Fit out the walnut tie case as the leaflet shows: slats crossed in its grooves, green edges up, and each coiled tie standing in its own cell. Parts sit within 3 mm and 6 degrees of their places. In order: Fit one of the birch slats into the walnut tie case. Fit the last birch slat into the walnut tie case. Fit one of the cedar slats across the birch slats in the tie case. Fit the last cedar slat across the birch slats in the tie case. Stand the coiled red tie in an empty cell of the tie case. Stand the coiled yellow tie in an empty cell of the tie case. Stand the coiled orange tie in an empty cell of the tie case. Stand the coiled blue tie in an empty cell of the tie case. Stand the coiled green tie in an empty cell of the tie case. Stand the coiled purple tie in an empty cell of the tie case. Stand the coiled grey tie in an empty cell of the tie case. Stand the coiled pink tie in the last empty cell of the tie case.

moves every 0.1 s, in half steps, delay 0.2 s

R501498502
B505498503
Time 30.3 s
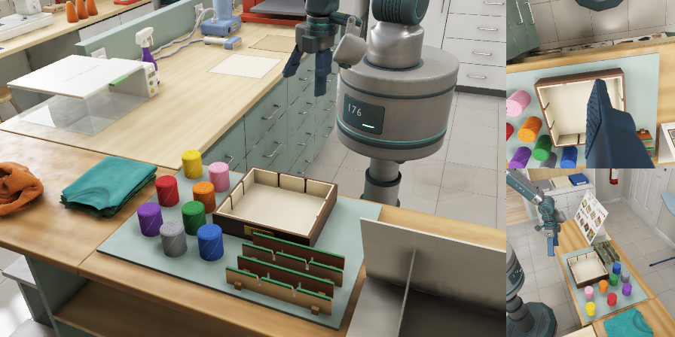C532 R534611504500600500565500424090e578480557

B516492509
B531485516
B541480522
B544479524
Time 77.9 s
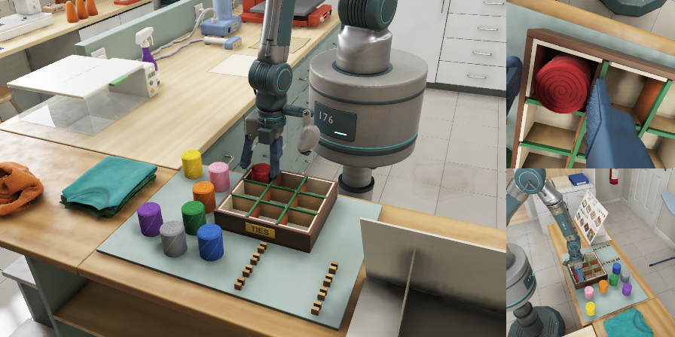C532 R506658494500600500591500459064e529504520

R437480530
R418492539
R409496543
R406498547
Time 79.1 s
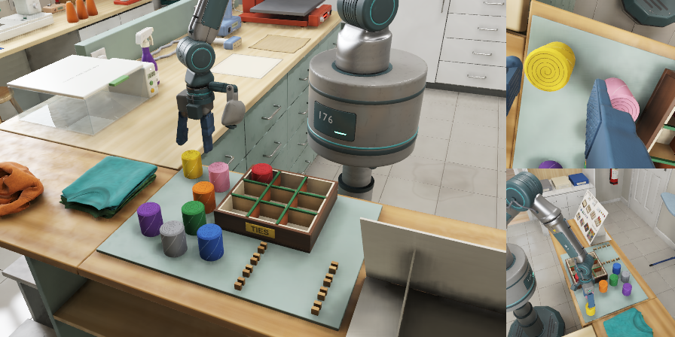C532 R460653516501600500591499459064e507509540

hold
hold
hold
hold
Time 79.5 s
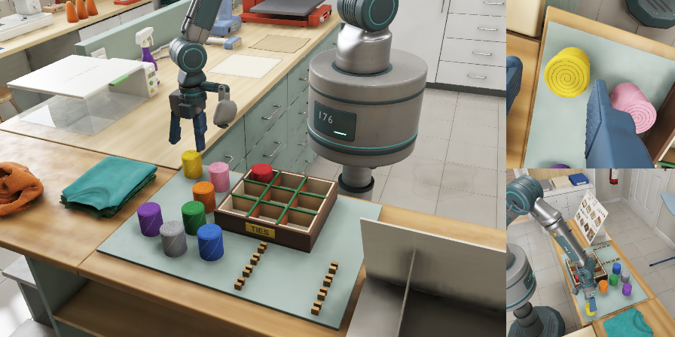C532 R458653517500600500591500459064e506510541

hold
R506498500
hold
R504496499
hold
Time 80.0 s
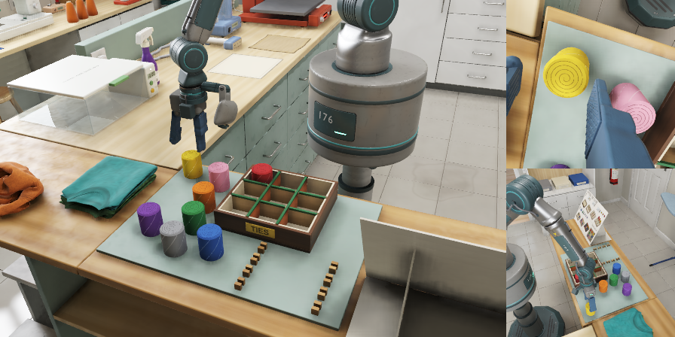C532 R459653517500600500591500459064e507510540

hold
R502508499
R502520499
R502534500
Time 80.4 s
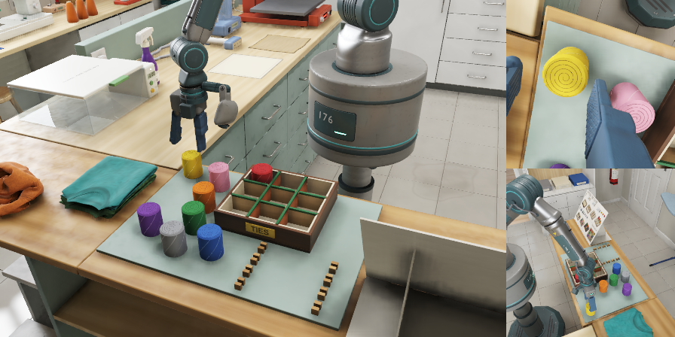C532 R459654517500600500591500459064e506510540

R501540502
R499532504
R499518504
R500506502
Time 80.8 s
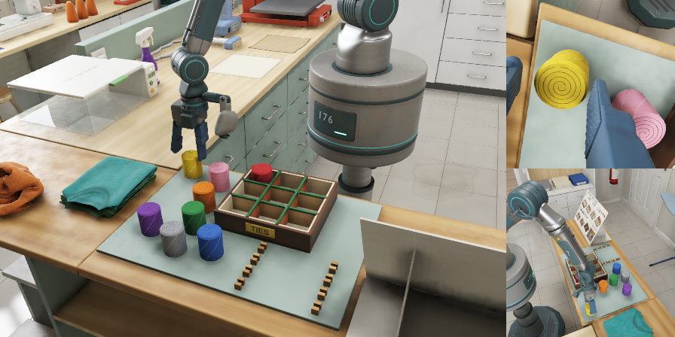C532 R458662517500600500591500459064e502515539

R502502500
hold
R504498501500500500480
hold
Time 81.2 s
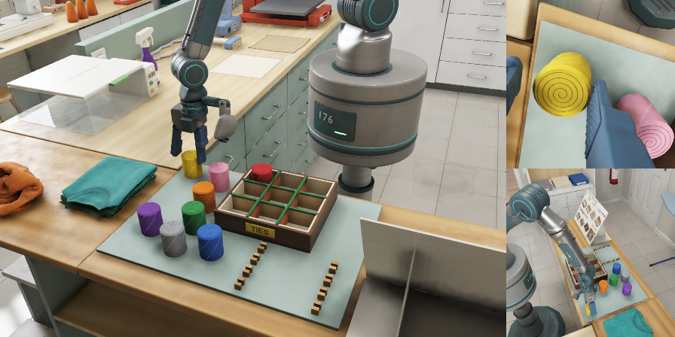C532 R458663517500600500591500459064e502516538

hold
R502496499
hold
hold
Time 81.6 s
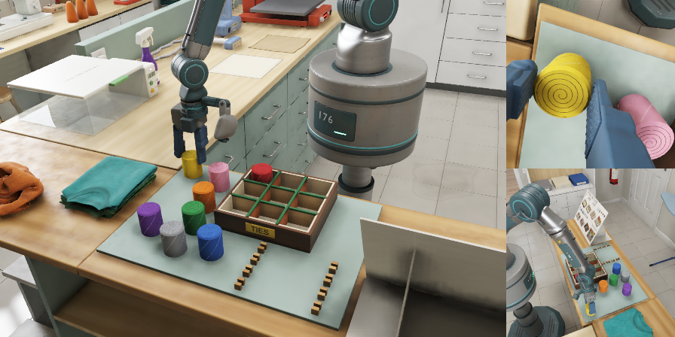C532 R458663517500600500591500459051e502516538

R502498500500500500492
hold
hold
R502482500
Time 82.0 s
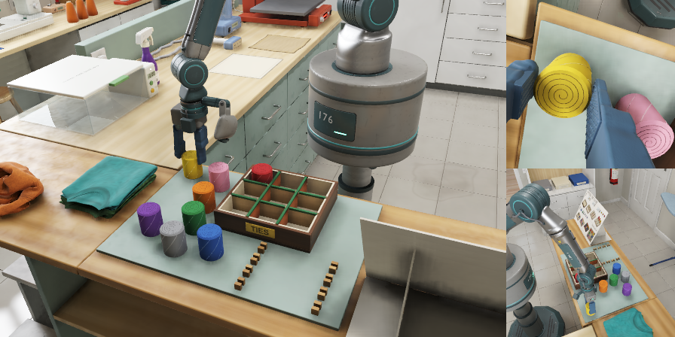C532 R458663517501600500591500459051e502516538

R504464499
R513438497500498500500
R524420494500494500500
R549420485500486500500
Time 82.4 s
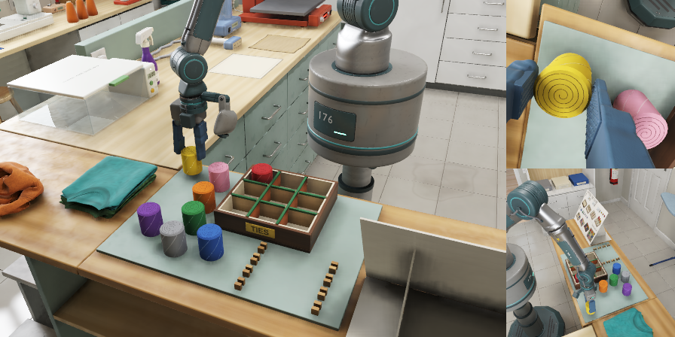C532 R458656517500600500591500459051e505511540

R570434474500478500500
R589456464500472500500
R598474461500470498500
R602488461500470498500
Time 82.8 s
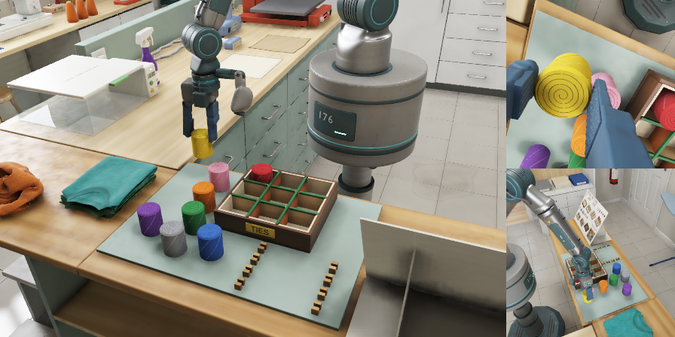C532 R472643512499600500596501473051e519499540

R600494463500468498500
R599496465500468498500
R597498464498468500500
R598500462498468500500
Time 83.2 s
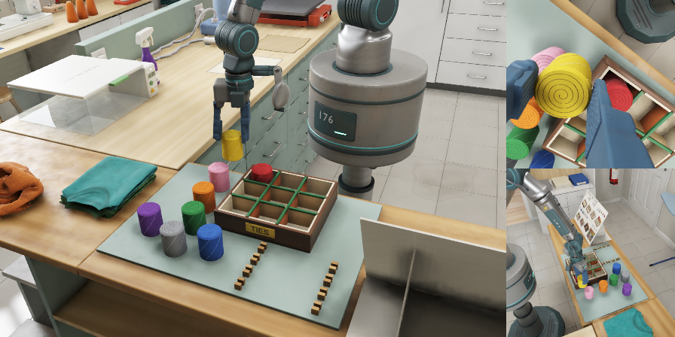C532 R493641503500600501600500496051e530495535

R596500462499468498500
R596500460500468498500
R596502460499468498500
R600506463499468498500
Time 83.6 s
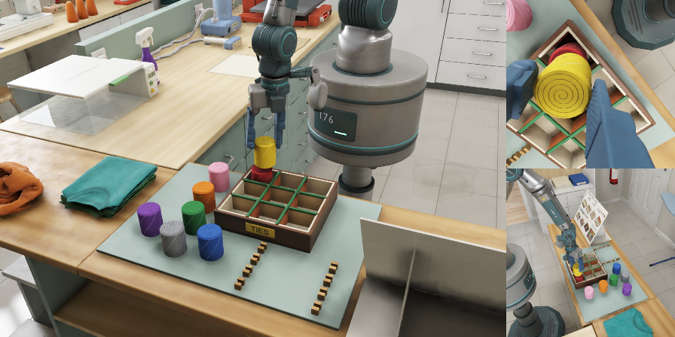C532 R513641495499600501598501520051e540492529

R595512464499470498500
R582516469499474498500
R566516475499478498500
R541514485498486500500
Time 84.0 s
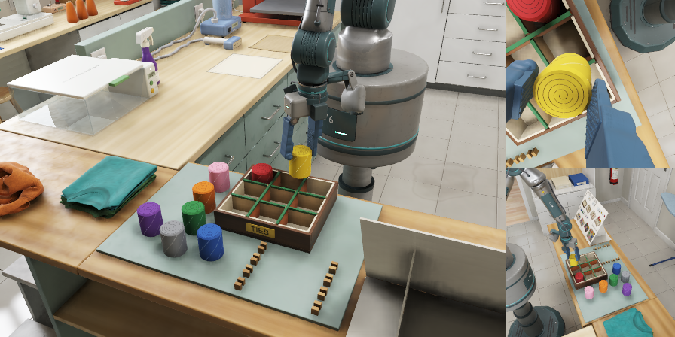C532 R532644487500600501591500541051e550493522

R520514495500492500500
R506508500
hold
R500498502
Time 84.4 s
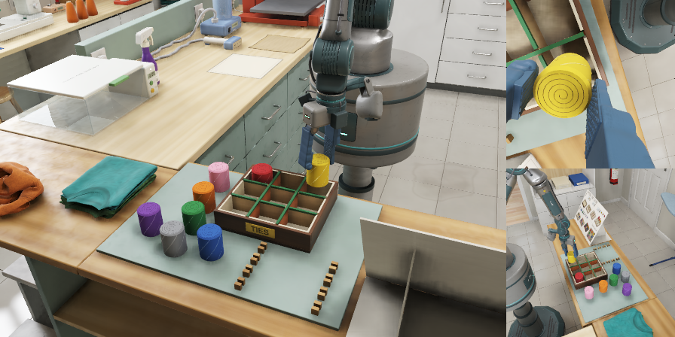C532 R538647484500600501588500547051e553495518

hold
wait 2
R497498503
hold
R497498503
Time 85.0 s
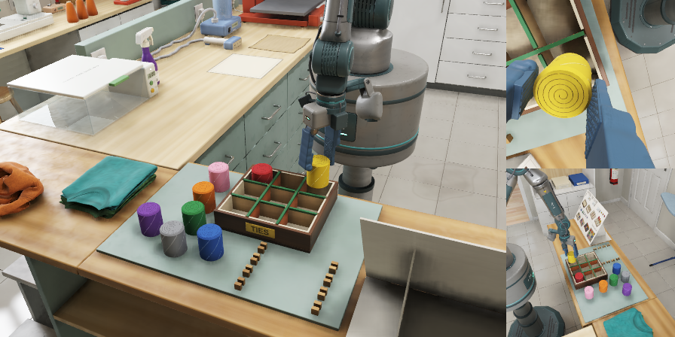C532 R538647484500600501588500547051e552495518

hold
hold
R501510504
R501526504
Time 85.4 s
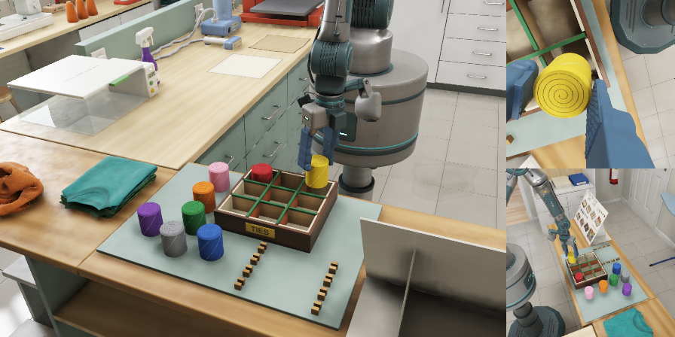C532 R538647485500600501588500547051e552495518

R499544504
R499552504498500500500
R501542504
R501526504
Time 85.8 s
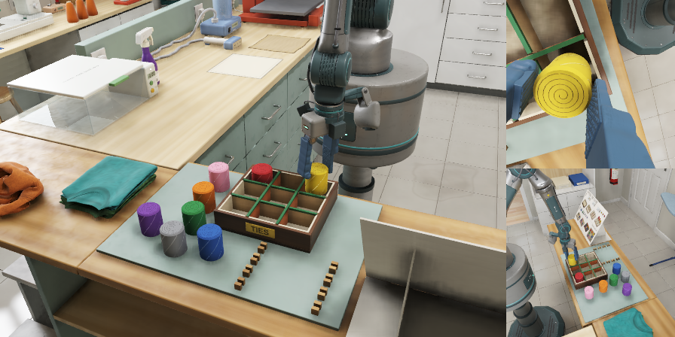C532 R537656485500600501588500547051e549501512

R501510504
hold
hold
R500502502
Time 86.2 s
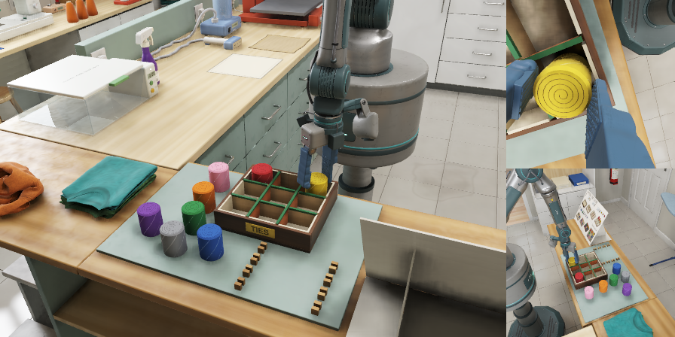C532 R538660485500600500588500547051e548504509

R500506502
R501506502
R501502502500500500515
R501500502500500500513
hold
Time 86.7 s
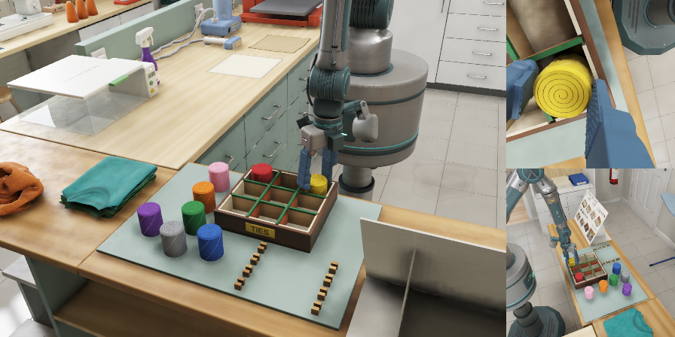C532 R538661485500600500588500547051e548505508

hold
hold
hold
hold
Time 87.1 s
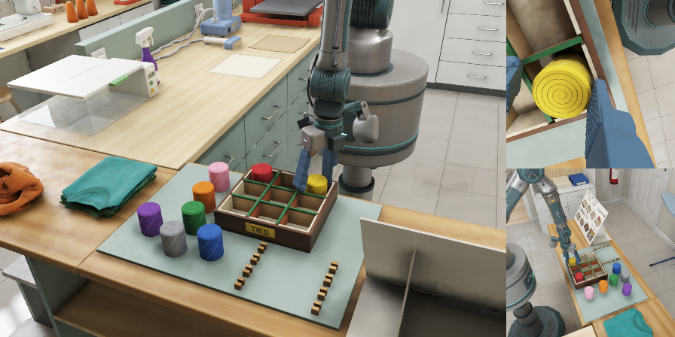C532 R538661485500600500588500547064e547505508

hold
R501482504
R503468505
R499458504
R487458503
